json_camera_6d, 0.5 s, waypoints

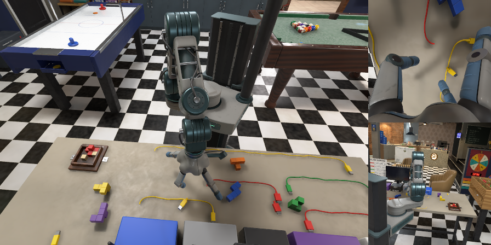R 28 201 674, -2 70 72, -68 52 -52, 73, tips 0 -46 158, 124 0 138, 0 46 158, -124 0 138. Base. Camera 695, 1 -69 -72
{"arm": {"position": [0.028, 0.201, 0.674], "rotation": [0.733, 0.498, -0.464, -0.680, 0.518, -0.519], "gripper": 0.073, "thumb": [0.000, -0.046, 0.158], "index": [0.124, 0.000, 0.138], "middle": [0.000, 0.046, 0.158], "ring": [-0.124, 0.000, 0.138]}, "base": [0.000, 0.000, 0.000]}

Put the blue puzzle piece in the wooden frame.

{"arm": {"position": [0.188, 0.251, 0.651], "rotation": [0.556, 0.602, -0.573, -0.831, 0.393, -0.394], "gripper": 0.073, "thumb": [0.000, -0.046, 0.158], "index": [0.124, 0.000, 0.138], "middle": [0.000, 0.046, 0.158], "ring": [-0.124, 0.000, 0.138]}, "base": [0.000, 0.000, 0.000]}
